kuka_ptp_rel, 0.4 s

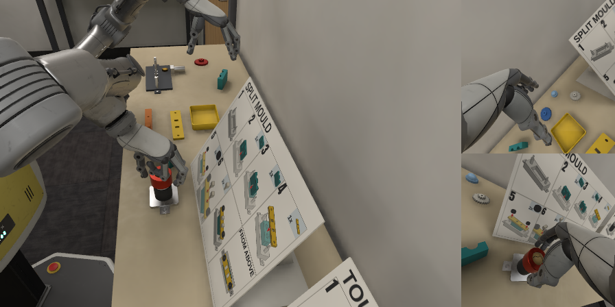R joints 132 21 -92 105 -87 78 -61, 415 138 78, 0 1 -100, 99 -15 -1, 65, tips 12 10 134, 26 91 136, 7 92 135, -11 43 71. L joints 34 95 10 120 95 -94 40, 494 460 245, 0 0 -100, -100 0 0, 104, tips 9 10 133, 25 -112 135, 7 -113 135, -11 -113 131. Torso joints 478. Camera 602 -385 625, -4 75 -66, 100 8 4

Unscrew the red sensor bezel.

R: PTP_REL {A1 0.81, A2 -7.75, A3 -4.32, A4 -13.65, A5 16.23, A6 13.50, A7 22.76}
R: GRIP(65.8)
L: PTP_REL {A1 0.05, A2 0.00, A3 -0.11, A4 0.10, A5 -0.04, A6 0.04, A7 0.08}
